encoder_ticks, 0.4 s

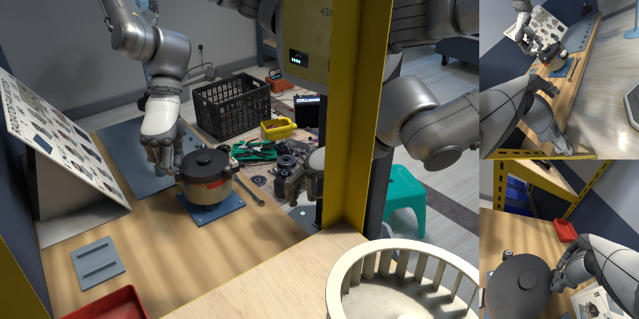R joints 106 46 -99 102 -102 43 -125, 590 13 111, 0 0 -100, 83 56 0, 0, tips 18 41 122, 19 60 124, 7 47 69, -11 45 61. L joints 103 97 -126 128 -70 23 153, 428 265 67, 0 0 -100, -56 83 0, 104, tips 9 10 133, 26 -112 134, 7 -112 135, -11 -43 71. Torso joints 660. Base. Camera 901 583 553, -53 -63 -56, -72 69 -8
3256,2573,920,3211,883,2536,624,0,18,41,122,19,60,124,7,47,69,-11,45,61,3222,3148,613,3499,1248,2304,3784,104,9,10,133,26,-112,134,7,-112,135,-11,-43,71,660,0,0,2048

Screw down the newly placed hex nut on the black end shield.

3283,2536,918,3229,812,2646,860,0,19,48,120,20,54,121,7,48,68,-11,46,60,3222,3148,614,3498,1249,2304,3784,103,8,10,133,26,-112,134,7,-113,135,-11,-43,71,660,0,0,2048
